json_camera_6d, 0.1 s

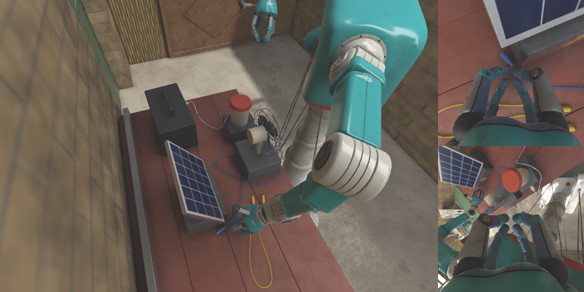R 149 -380 853, -12 92 36, 91 -5 42, 13, tips 0 -14 123, 13 0 123, 0 13 123, -14 0 123. L 53 262 802, -61 43 67, -50 -86 10, 14, tips 0 14 123, 13 0 123, 0 -14 123, -14 0 123. Base. Camera 848, -1 -60 -80
{"right": {"position": [0.149, -0.380, 0.853], "rotation": [-0.402, -0.379, 0.834, 0.908, -0.048, 0.416], "gripper": 0.013, "thumb": [0.000, -0.014, 0.123], "index": [0.013, 0.000, 0.123], "middle": [0.000, 0.013, 0.123], "ring": [-0.014, 0.000, 0.123]}, "left": {"position": [0.053, 0.262, 0.802], "rotation": [-0.618, 0.275, -0.737, -0.502, -0.859, 0.100], "gripper": 0.014, "thumb": [0.000, 0.014, 0.123], "index": [0.013, 0.000, 0.123], "middle": [0.000, -0.014, 0.123], "ring": [-0.014, 0.000, 0.123]}, "base": [0.000, 0.000, 0.000]}

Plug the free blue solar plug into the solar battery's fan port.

{"right": {"position": [0.149, -0.380, 0.853], "rotation": [-0.402, -0.379, 0.833, 0.908, -0.048, 0.417], "gripper": 0.013, "thumb": [0.000, -0.013, 0.123], "index": [0.012, 0.000, 0.123], "middle": [0.000, 0.013, 0.123], "ring": [-0.014, 0.000, 0.123]}, "left": {"position": [0.041, 0.272, 0.820], "rotation": [-0.616, 0.276, -0.738, -0.504, -0.858, 0.100], "gripper": 0.014, "thumb": [0.000, 0.014, 0.123], "index": [0.014, 0.000, 0.123], "middle": [0.000, -0.014, 0.123], "ring": [-0.014, 0.000, 0.124]}, "base": [0.000, 0.000, 0.000]}
